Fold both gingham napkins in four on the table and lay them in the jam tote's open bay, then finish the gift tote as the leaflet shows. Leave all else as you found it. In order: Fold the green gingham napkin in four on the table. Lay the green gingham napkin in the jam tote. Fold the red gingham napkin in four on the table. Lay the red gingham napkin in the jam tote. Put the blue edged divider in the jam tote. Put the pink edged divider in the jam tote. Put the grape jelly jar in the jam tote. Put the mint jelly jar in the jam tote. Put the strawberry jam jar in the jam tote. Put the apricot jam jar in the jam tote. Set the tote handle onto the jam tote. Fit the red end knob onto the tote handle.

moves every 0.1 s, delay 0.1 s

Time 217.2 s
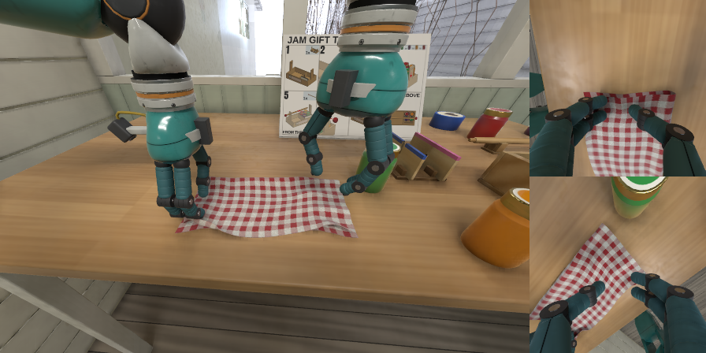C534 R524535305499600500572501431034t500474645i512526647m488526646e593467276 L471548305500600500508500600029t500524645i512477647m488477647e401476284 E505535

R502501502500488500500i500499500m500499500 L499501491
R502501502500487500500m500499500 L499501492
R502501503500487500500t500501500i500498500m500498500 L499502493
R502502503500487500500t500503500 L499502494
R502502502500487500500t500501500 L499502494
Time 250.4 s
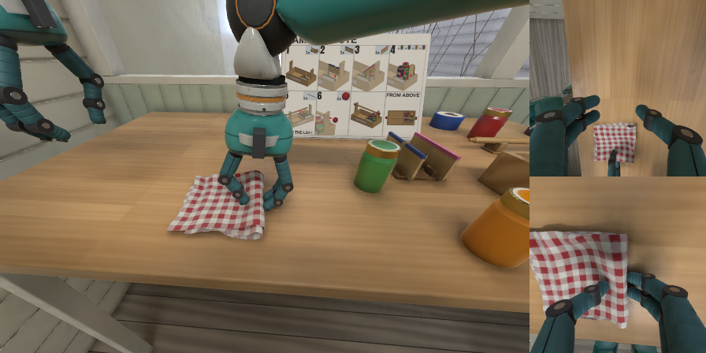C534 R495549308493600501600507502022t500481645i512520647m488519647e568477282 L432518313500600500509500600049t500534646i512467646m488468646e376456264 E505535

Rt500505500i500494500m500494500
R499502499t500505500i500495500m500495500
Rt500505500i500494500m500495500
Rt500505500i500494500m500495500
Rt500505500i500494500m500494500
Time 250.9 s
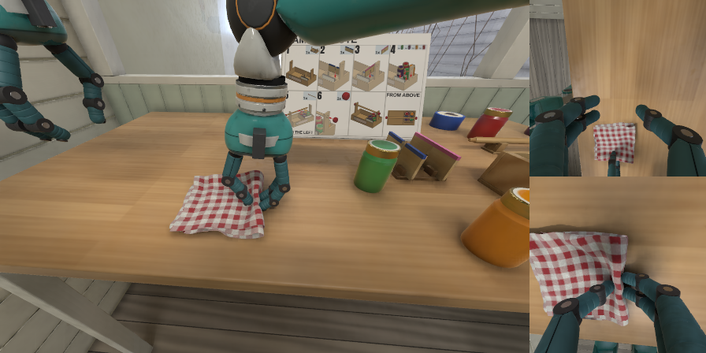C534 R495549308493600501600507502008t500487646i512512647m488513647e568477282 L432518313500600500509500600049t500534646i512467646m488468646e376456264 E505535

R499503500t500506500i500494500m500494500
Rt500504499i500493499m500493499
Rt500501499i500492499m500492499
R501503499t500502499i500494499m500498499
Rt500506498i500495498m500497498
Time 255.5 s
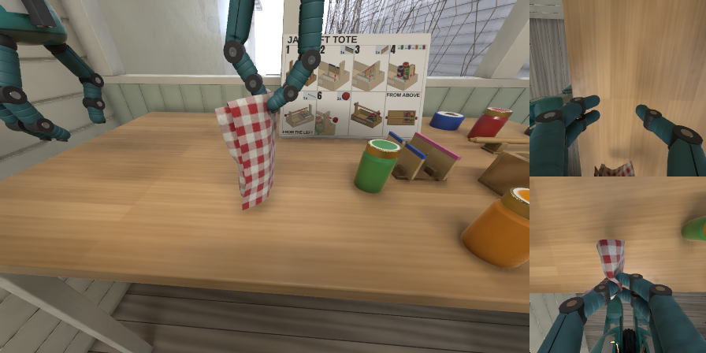C534 R500508307492600500599508492000t500492646i512506647m488506646e575455282 L432518313500600500509500600049t500534646i512467646m488468646e376456264 E505535

R505495499501500501500
R511490499
R517485500500500502500
R521481500
R526478499500501502500
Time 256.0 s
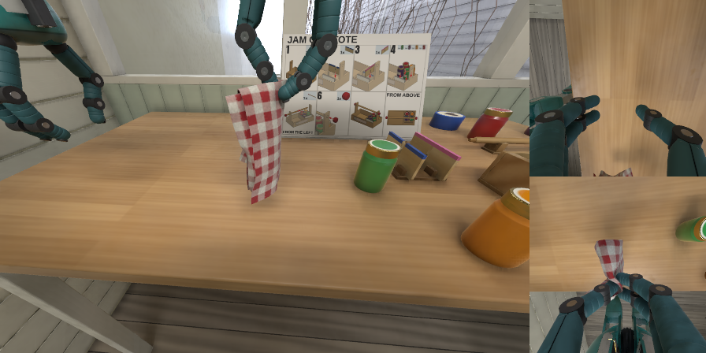C534 R504504307490600501599510492000t500492646i512506647m488506646e580453280 L432518313500600500509500600049t500534646i512467646m488468646e376456264 E505535

R529476498500501503500
R531477498500500503500 L500500500
R531478498500500503500
R531478498500500503500
R532479498500500502500
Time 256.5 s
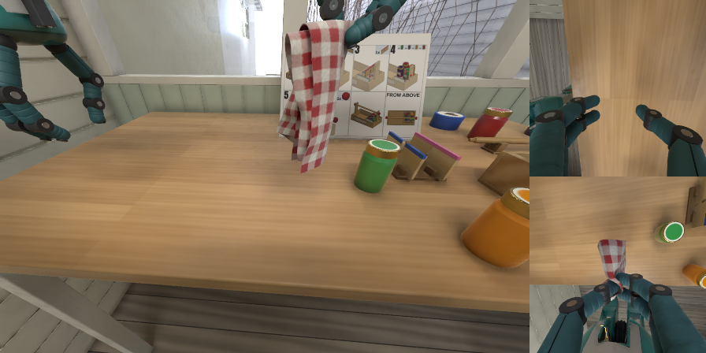C534 R520492306485599502599515491000t500492646i512506647m488506646e595449273 L432518313500600500509500600049t500534646i512467646m488468646e375456264 E505535

R532479498500500502500
R532479498500500502500
R533479499500500502500
R534480500500500503500
R534480500500500503500
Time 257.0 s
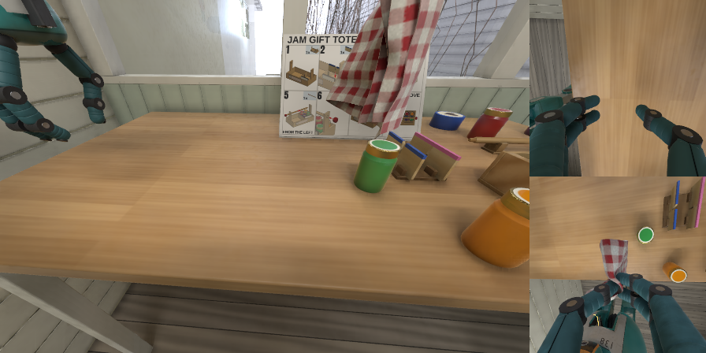C534 R537480305481598502598519491000t500492646i512506647m488506646e608446263 L432518313500600500509500600049t500534646i512467646m488468646e375456264 E505535

R534481500500500502500
R535482499500500502500
R537483498500500502500
R537485497500500502500e515494479
R536487498500500502500
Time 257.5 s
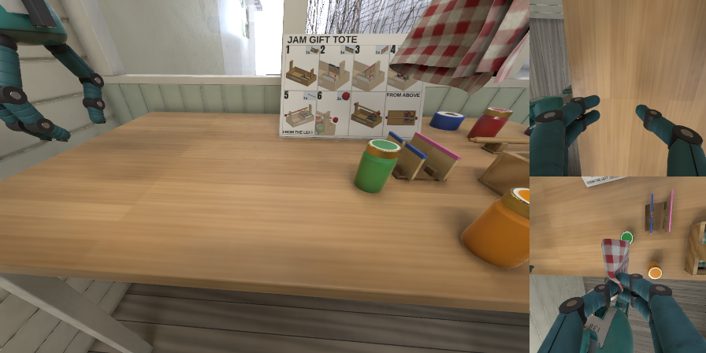C534 R557470305476597503597525491000t500492646i512506647m488506646e617444253 L432518313500600500509500600049t500534646i512467646m488468646e376456264 E505535

R536489499500500502500
R537492499500500502500
R538495499500500502500
R539495499500500502500
R539495498
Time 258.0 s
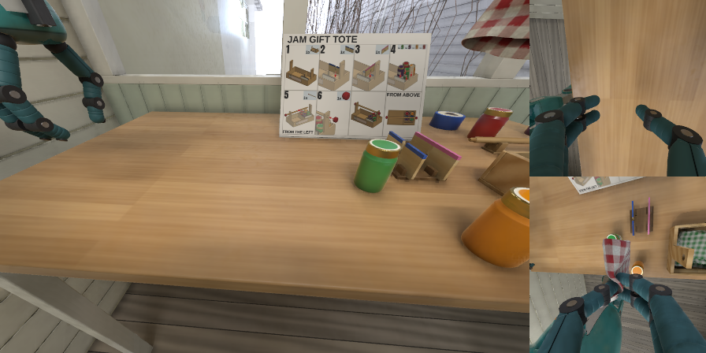C534 R577464304471596503595529492000t500492646i512506647m488506646e624443243 L432518313500600500509500600049t500534646i512467646m488468646e375456264 E505535

R539496498500500501500
R539496498500500502500
R539497498
R539497498500500501500
R538498498500500501500
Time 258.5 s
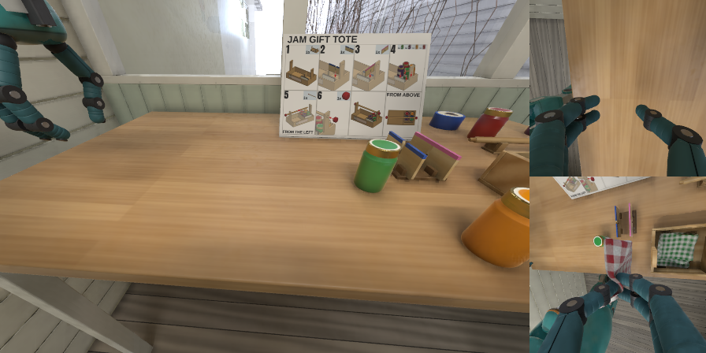C534 R598462303468595503594532492000t500492646i512506647m488506646e627443236 L432518313500600500509500600049t500534646i512467646m488468646e375456264 E505535

R538500497500500501500e502496493
R538503497500500501500e501493493
R539508497e501497495
R540513497
R536522498
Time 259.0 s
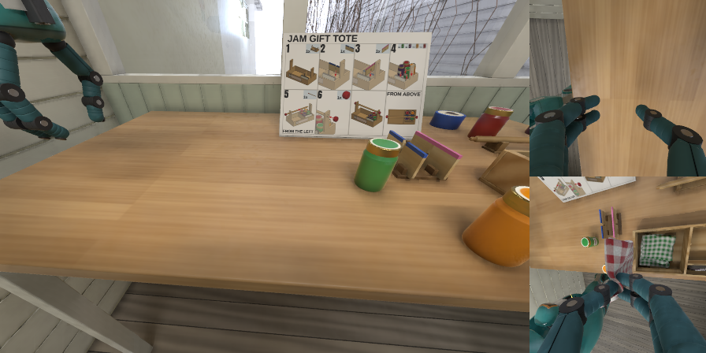C534 R620462301465594503593535492000t500493646i512506647m488506646e628441233 L432517313500600500509500600049t500534646i512467646m488468646e375455264 E505535

R528525499
R515528500
R504531500
R498532500
R496530500
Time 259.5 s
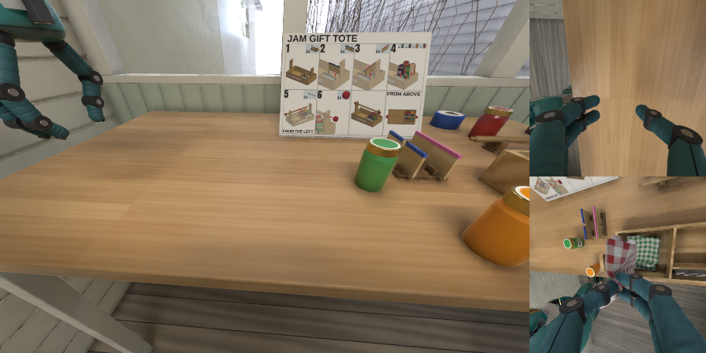C534 R632477301466594503594534492000t500493646i512506647m488506646e630445231 L432517313500600500509500600049t500534646i512467646m488468646e375456264 E505535

R496525501
R496518501
R497510500
hold
hold
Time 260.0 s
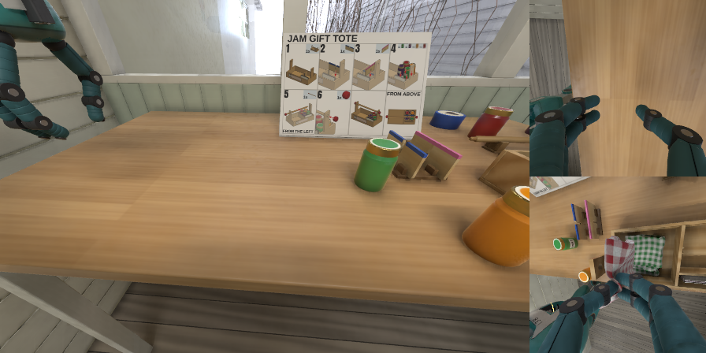C534 R630488301466594503594534492000t500493646i512506647m488506646e632448228 L432517313500600500509500600049t500534646i512467646m488468646e375456264 E505535

hold
hold
hold
hold
hold
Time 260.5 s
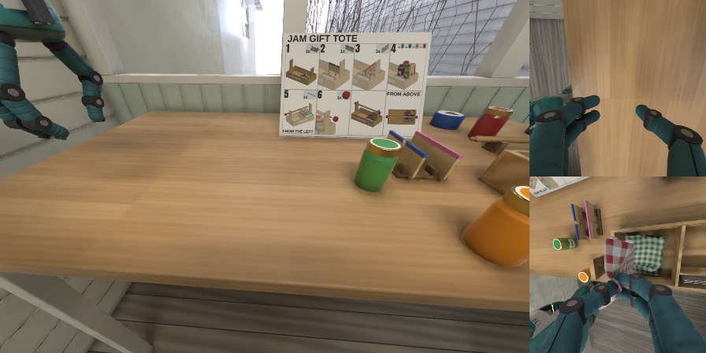C534 R630489301466594503594534492000t500493646i512506647m488506646e632448228 L432517313500600500509500600049t500534646i512467646m488468646e375456264 E505535

hold
hold
hold
hold
hold
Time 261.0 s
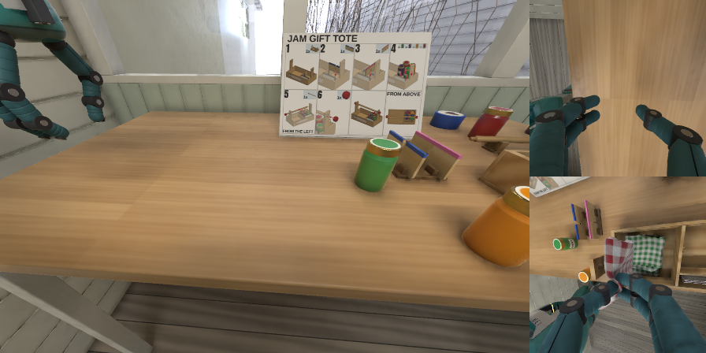C534 R630489301466594503594534492000t500493646i512506647m488506646e632448228 L432517313500600500509500600049t500534646i512467646m488468646e375456264 E505535

hold
hold
hold
hold
hold
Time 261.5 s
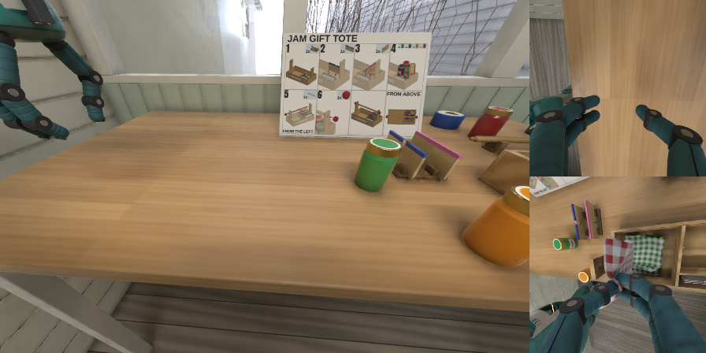C534 R630489301466594503594534492000t500493646i512506647m488506646e632448228 L432517313500600500509500600049t500534646i512467646m488468646e375456264 E505535

hold
hold
hold
hold
hold
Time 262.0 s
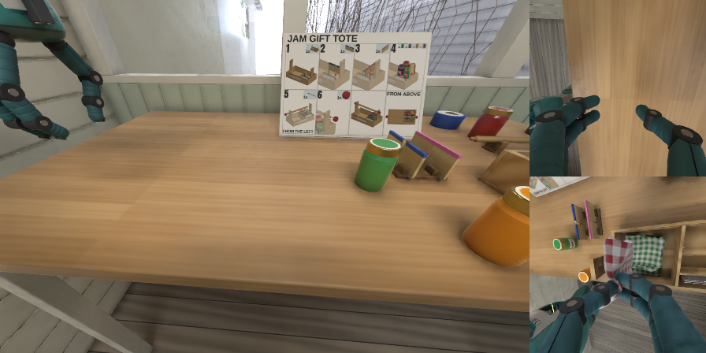C534 R630489301466594503594534492000t500493646i512506647m488506646e632448228 L432517313500600500509500600049t500534646i512467646m488468646e375456264 E505535

hold
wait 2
E492499
E470497
E437494
E404490
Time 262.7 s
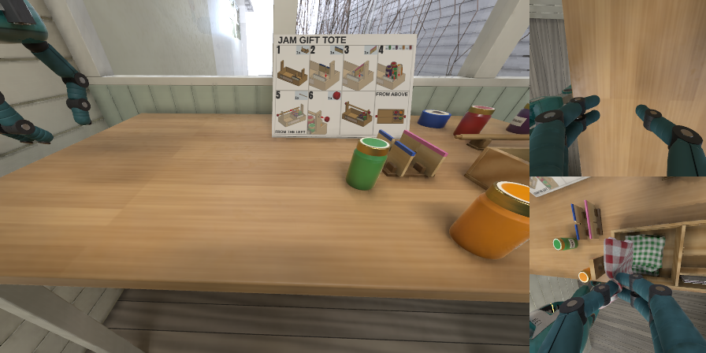C534 R627489306466594502594534495000t500493646i512506647m488506646e632449233 L428517311500600500505500600049t500534646i512467646m488468646e374456260 E501535

E380488
E370487
E376488
E399490
E434493
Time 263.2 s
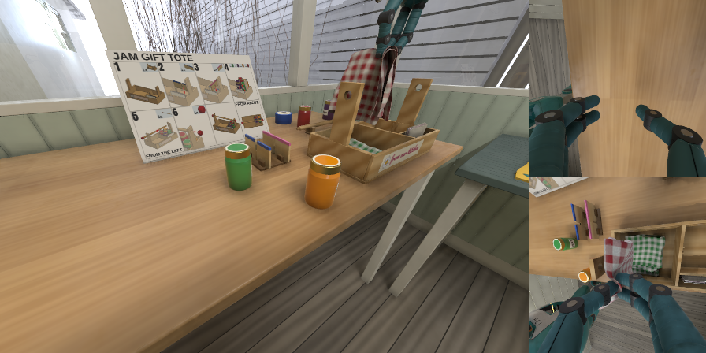C532 R564487363471594482580534549000t500493646i512506647m488506646e609447306 L398516256500600500448500585049t500534646i512467646m488468646e382454183 E465531

hold
hold
hold
hold
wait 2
R499503499499500501500
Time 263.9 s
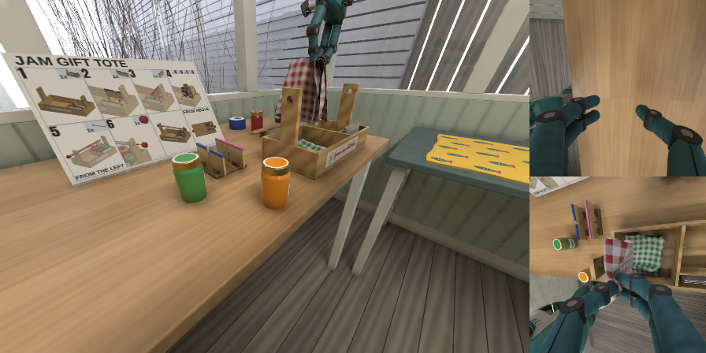C530 R528496375476594476567534566000t500493646i512506647m488506646e585456330 L391525232500600500430500571049t500534646i512467646m488468646e392463158 E455530

R498507497498500502500
R497511496498500503500
R496513496497500504500
R494516495496500504500
R493518494495500505500
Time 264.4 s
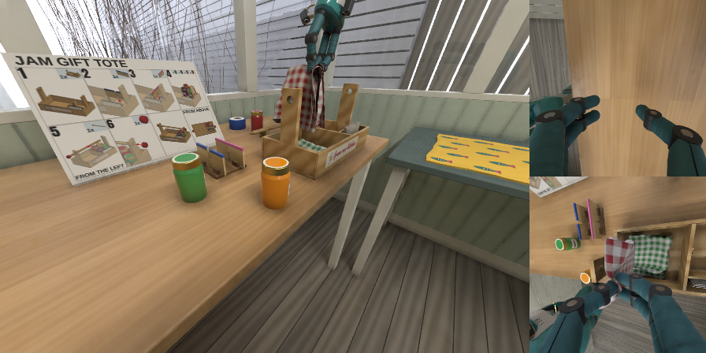C530 R526500374472592473565539565000t500493646i512506647m488506646e586457330 L391525232500600500430500571049t500534646i512467646m488468646e392463157 E455530

R493519493496500504500
R494520494497500503500
R494520494497500503500
R495520495
R497519497
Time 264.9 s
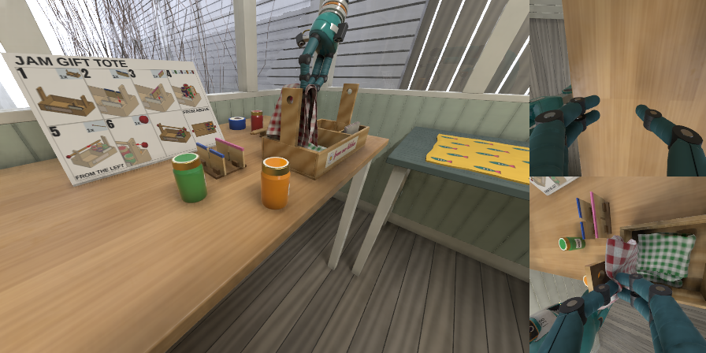C530 R523511370466588466562548562000t500493646i512506647m488506646e587461330 L391525232500600500430500571049t500534646i512467646m488468646e392463158 E455530

R500519500
R503517503501500499500
R505514505502500498500
R505511505
R504508503502500499500
